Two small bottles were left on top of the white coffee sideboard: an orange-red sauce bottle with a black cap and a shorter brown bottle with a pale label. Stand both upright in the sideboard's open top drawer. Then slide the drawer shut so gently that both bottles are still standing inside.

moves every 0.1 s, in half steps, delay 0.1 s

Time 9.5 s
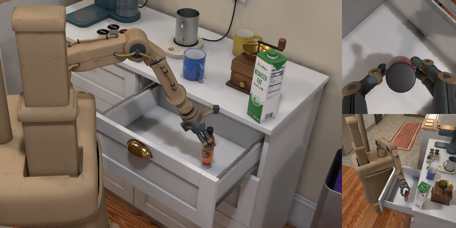C535 R547752577553584510519500402031t500478622i510522623m490525623e487661565

R499518502
R499510502
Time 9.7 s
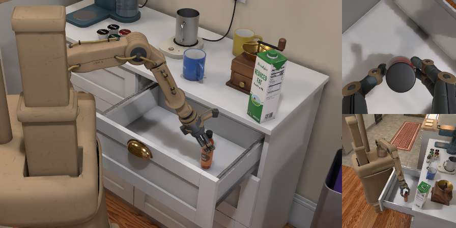C535 R547756577553584510519500402031t500478622i510522623m490525623e487664565

hold
hold
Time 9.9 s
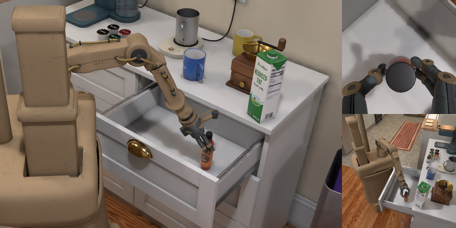C535 R547757577553584510519500402031t500478622i510522623m490525623e487665565

Rt500511496i500492498m500489497
Rt500499500i500499500m500499500
Ri500501500m500501500
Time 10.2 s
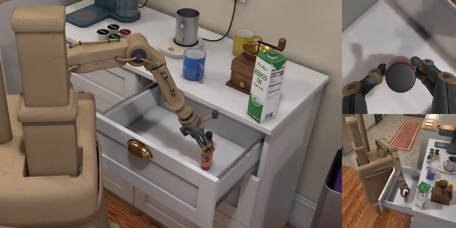C535 R547757577553584510519500402032t500477622i510522623m490525623e487665565

Rt500499500i500502500m500502500
Rt500499500i500503500m500503500
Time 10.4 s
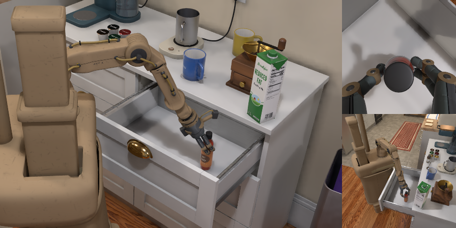C535 R547757577553584510519500402035t500475622i510524623m490526623e487665565

Rt500498500i500503500m500503500
Rt500491500i500509500m500508500
Rt500488500i500511500m500510500
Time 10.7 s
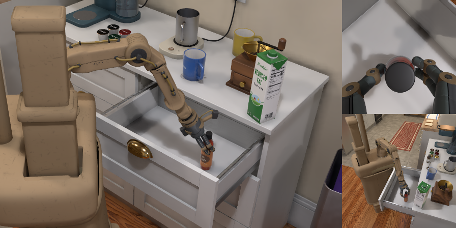C535 R547757577553584510519500402038t500474622i510525623m490528623e487665565

Ri500510500m500508500
hold
